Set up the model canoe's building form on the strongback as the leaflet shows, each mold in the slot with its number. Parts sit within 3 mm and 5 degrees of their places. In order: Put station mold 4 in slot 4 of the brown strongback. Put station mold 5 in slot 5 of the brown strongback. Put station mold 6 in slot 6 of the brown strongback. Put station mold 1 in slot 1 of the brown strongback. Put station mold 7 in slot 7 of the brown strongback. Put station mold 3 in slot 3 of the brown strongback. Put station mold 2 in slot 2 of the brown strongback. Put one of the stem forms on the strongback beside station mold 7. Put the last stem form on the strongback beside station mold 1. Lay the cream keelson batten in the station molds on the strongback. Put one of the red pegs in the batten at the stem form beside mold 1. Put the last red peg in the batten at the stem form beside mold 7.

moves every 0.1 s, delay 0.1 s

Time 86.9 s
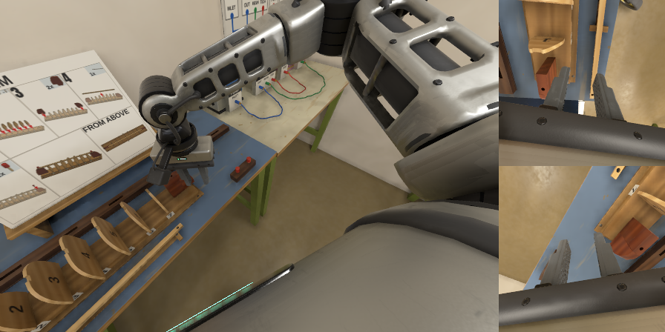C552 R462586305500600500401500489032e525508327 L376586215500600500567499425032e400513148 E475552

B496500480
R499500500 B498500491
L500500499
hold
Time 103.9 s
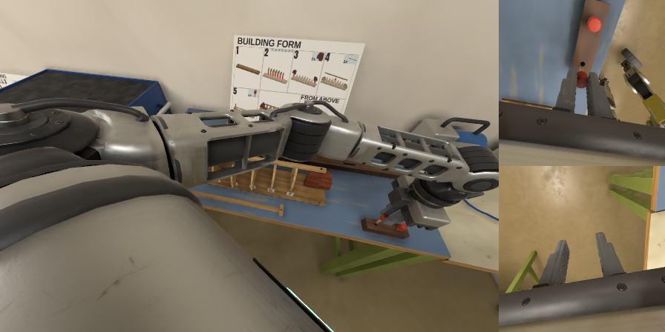C552 R611579230500600500520500598036e604520159 L585603291500600501480501402014e515543307 E541552

R494518542 L456488510
R493520548e518485552 L444492513
R493522552 L438492512
R494524554 L435492512
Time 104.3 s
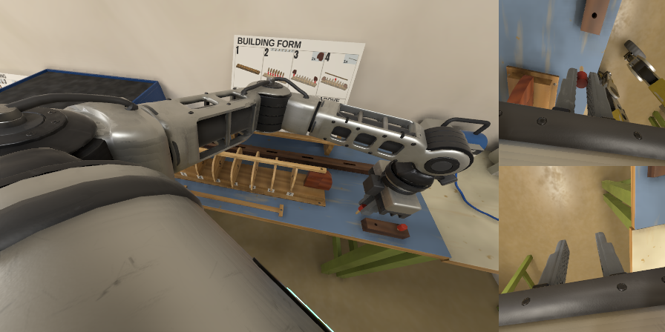C552 R608587247500600500520500598036e611515174 L566599295501600501480501402014e503542321 E541552

R494525555 L436493513
R494525556 L437494514e446496526
R493524556 L438493514e443493522
R492523552 L437492516e439492517
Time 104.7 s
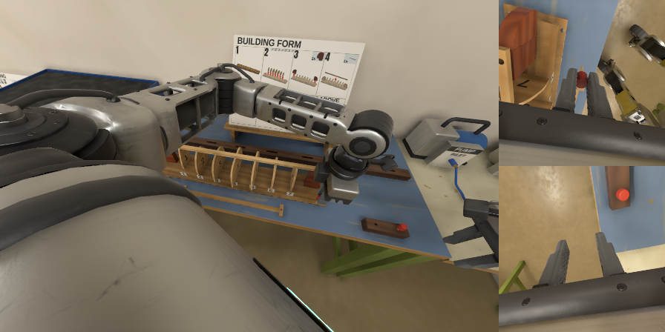C552 R605599274500600499520501598036e612517208 L535595301501600501480501402014e473541337 E541552

R492522546 L436491518
R494522530 L437491519
R498522512 L438492520
R501521501 L438491521
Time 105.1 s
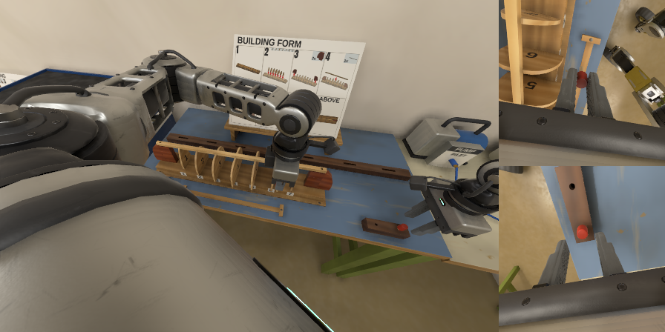C552 R602607287500600500520500598036e609522221 L511591308501600500480501402014e450538340 E541552

R501519499 L438489522
R500512499 L439490523
R500505500 L441492524
L442493525
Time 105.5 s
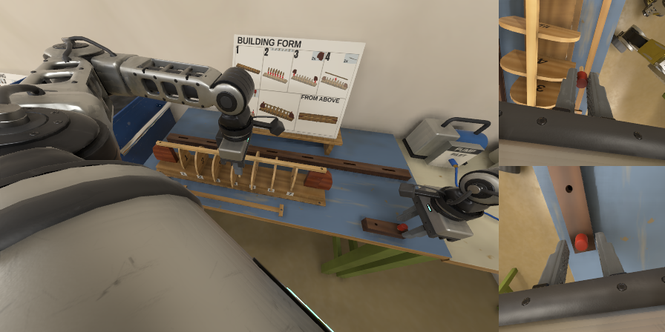C552 R602614287500600500520500598036e608527223 L485587318500600500480500402014e417531331 E541552

L442493526
L441491528
L440490531e465486448
L441491532
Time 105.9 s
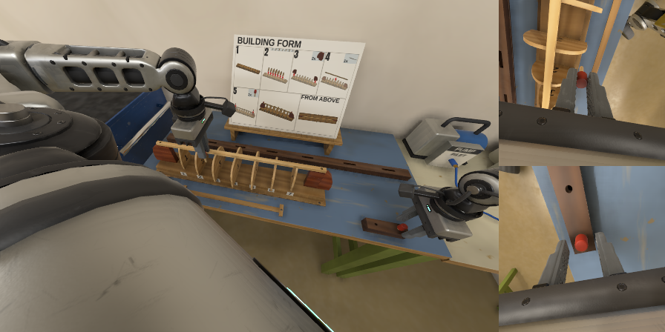C552 R602614287500600500520500598036e608527223 L459583329500600500480500402014e393521308 E541552

L441492532
L441492531
L443491531e494498481
L453496526e497501490
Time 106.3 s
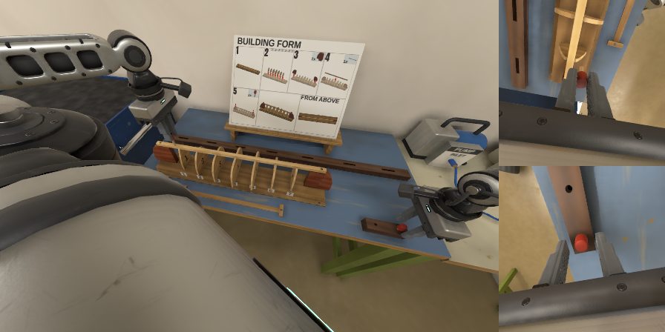C552 R602615287500600500520500598036e608527223 L433580343500600500480500402014e385517291 E541552

L465503519e499501496
L480508510
L493511503
L500509500
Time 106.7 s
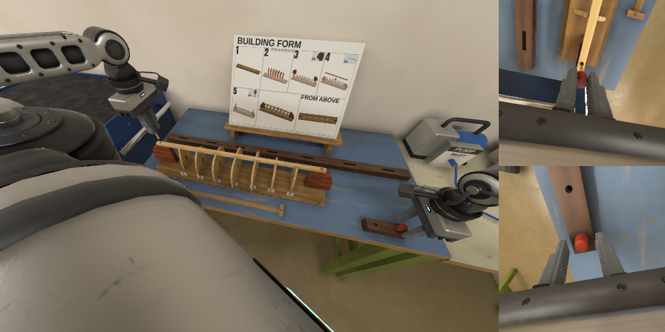C552 R602614287500600500520500598036e608527223 L420581349500600500480500402014e384518287 E541552

L501505500
hold
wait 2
L500501500
L500503500
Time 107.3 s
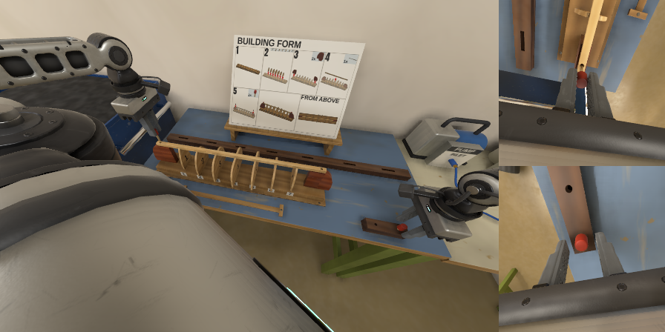C552 R602614287500600500520500598036e608527223 L420583349500600500480500402014e384518288 E541552

L500504500
L500505500
L501505500
L501506499
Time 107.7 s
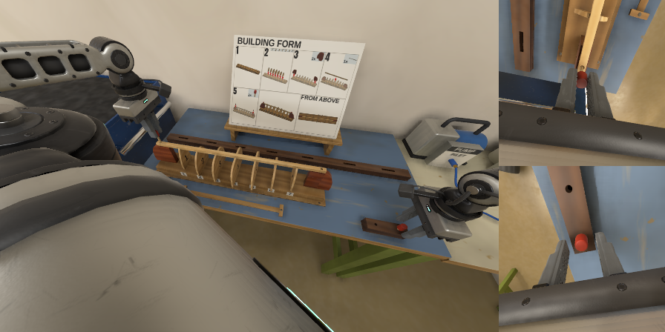C552 R602614287500600500520500598036e608527223 L420585349500600500480500402014e384518288 E541552

L501506500
L500506500
L499506500
L499506500
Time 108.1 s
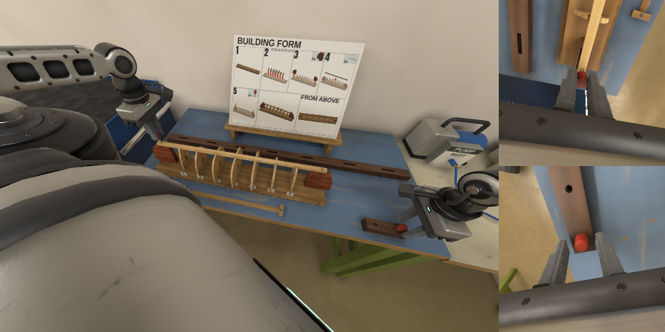C552 R602614287500600500520500598036e608527223 L420588349500600500480500402014e384518289 E541552

L500506500
L500506500
L500505500
L500505500
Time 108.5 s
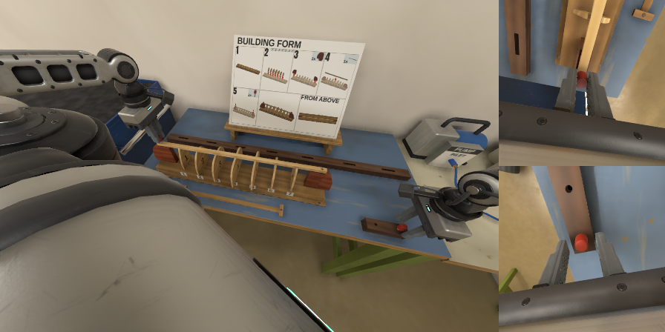C552 R602614287500600500520500598036e608527223 L420590349500600500480500402014e384518289 E541552

L500505500
L500505500
L500503500
hold
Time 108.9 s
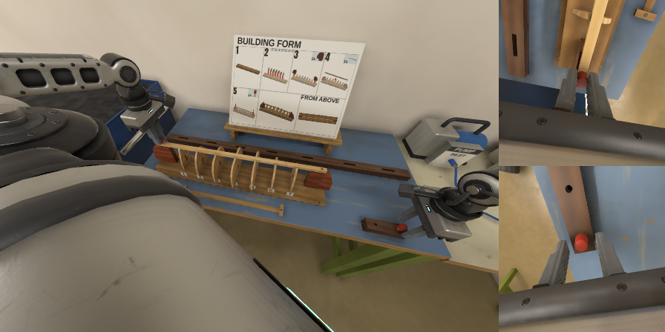C552 R602614287500600500520500598036e608527223 L420592349500600500480500402014e384518290 E541552

hold
R500500500500500500464 L500502500500500500521
hold
hold
hold
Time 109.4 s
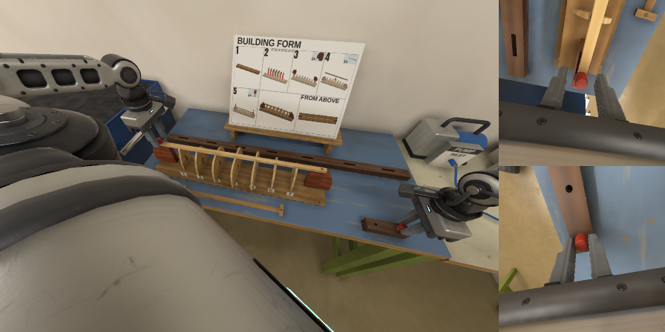C552 R602614287500600500520500598015e608527223 L420593349500600500480500402035e384518290 E541552

R500497500 L500495500
R499488500 L500482500
R499479500 L501476500
R498474500
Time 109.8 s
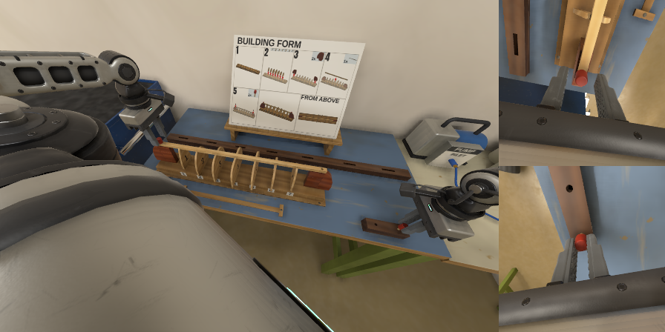C552 R602612287500600500520500598014e609526222 L420589349500600500480500402035e384517289 E541552

R493473504 L500500500
R478475515e494485513
R464478525e488486526
R456479530 Le500502500
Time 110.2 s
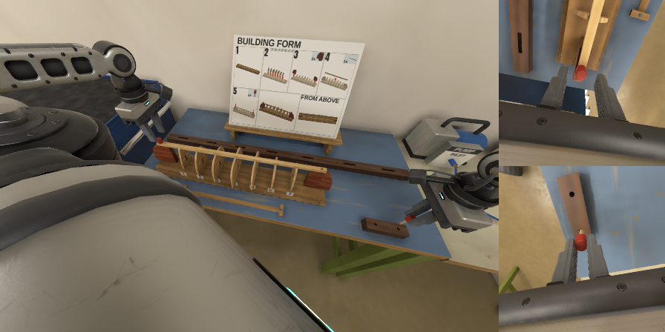C552 R597601290500600501520499598014e608520223 L420586349500600500480500402035e384517288 E541552

R455478532
R455479532
R455479532
R454479532
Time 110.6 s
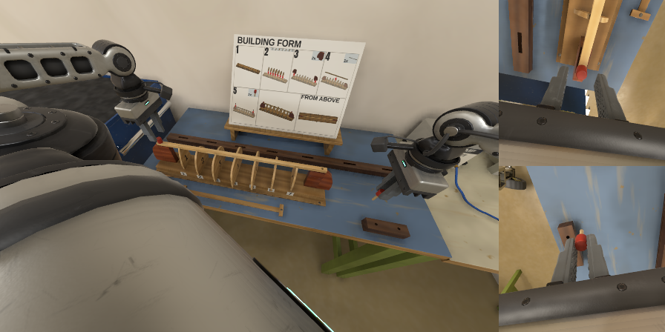C552 R578591303500600500520500598014e600515238 L420586349500600500480500402035e384517288 E541552

R454478532
R454478531
R459481528
R470492520
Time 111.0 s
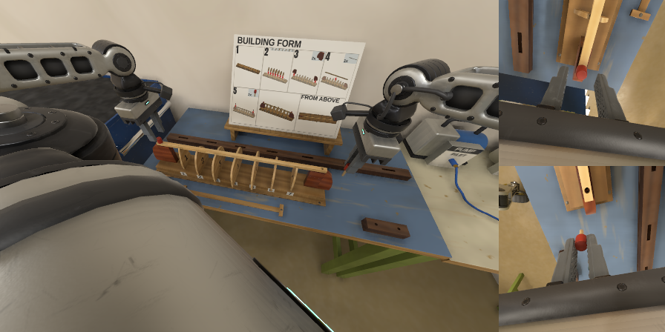C552 R558582317500600500520500598014e586513252 L420586349500600500480500402035e384517288 E541552

R482503512
R492509505
R498510501
hold
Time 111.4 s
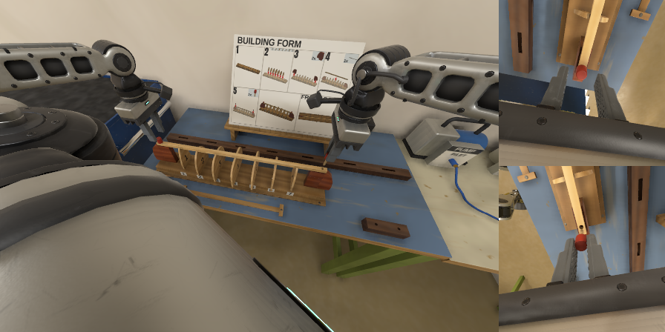C552 R548581323500600500520500598014e577514258 L420586349500600500480500402035e384517288 E541552

R500502500
hold
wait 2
R501503500
R501505500
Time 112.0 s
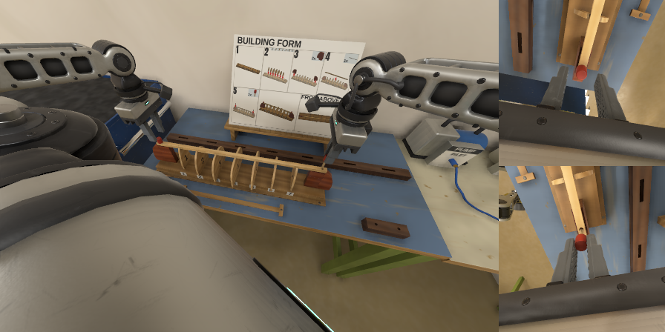C552 R548583323500600500520500598014e577515258 L420586349500600500480500402035e384517288 E541552

R501506499
R501506499
R500506500
R499506501
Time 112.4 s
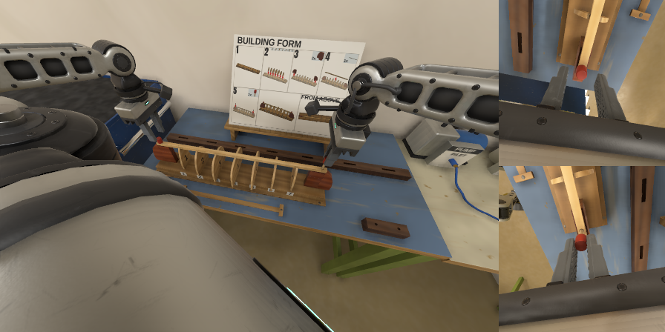C552 R549586323500600500520500598014e578516258 L420586349500600500480500402035e384517288 E541552

R499506500
R500506500500500501500
R500506500
R500505500
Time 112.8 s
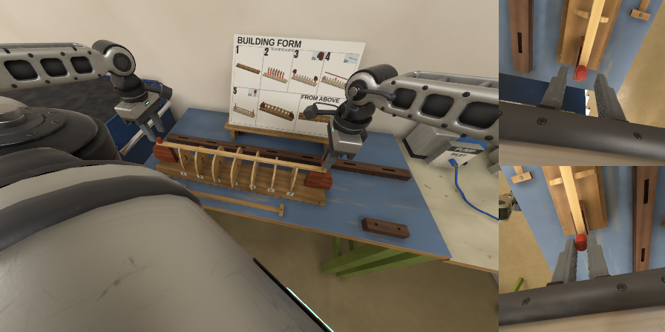C552 R548588323499600500520500598014e578517258 L420586349500600500480500402035e384517288 E541552

R499505500
R499505500
R500506500
R501506500
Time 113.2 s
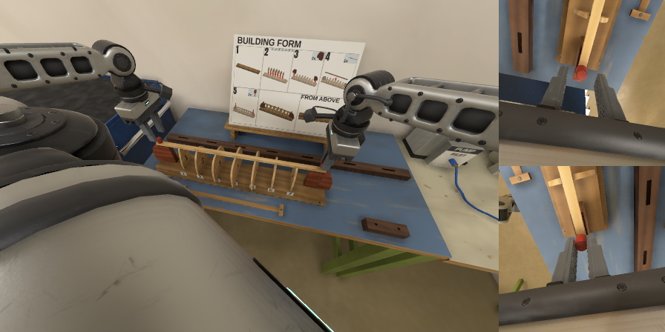C552 R548590323499600500520500598014e577519258 L420586349500600500480500402035e384517288 E541552

R501506500
R500505500
R500504500
hold
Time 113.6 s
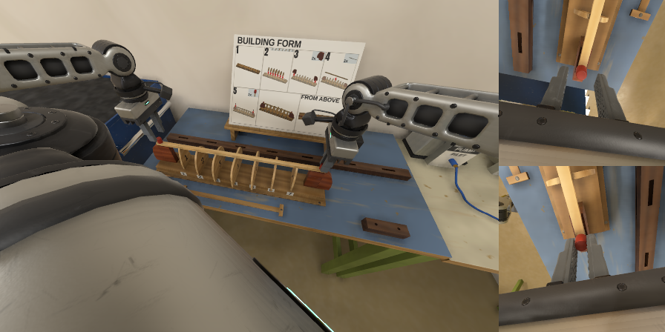C552 R549592323499600500520500598014e577520259 L420586349500600500480500402035e384517288 E541552

hold
R500500501
hold
hold
hold
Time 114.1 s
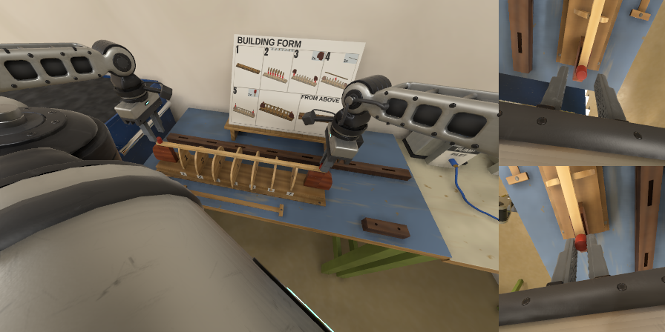C552 R548592323499600500520500598014e577520259 L420586349500600500480500402035e384517288 E541552

R500501500500500500521
hold
hold
hold
R500498500 L499499499
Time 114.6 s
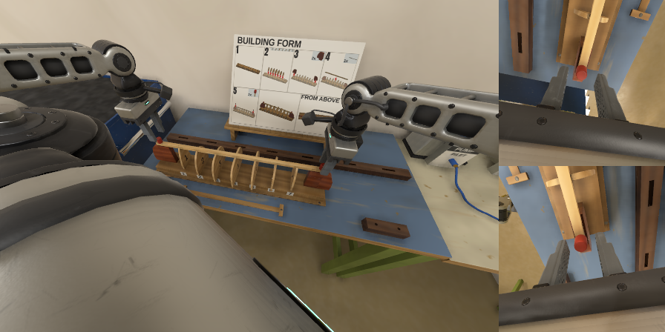C552 R548592323499600500520500598035e577520259 L420586349500600500480500402035e384517288 E541552

R500491499 L494494493
R501482498 L488487484
R502473490 L483480475
R502469480 L479475469
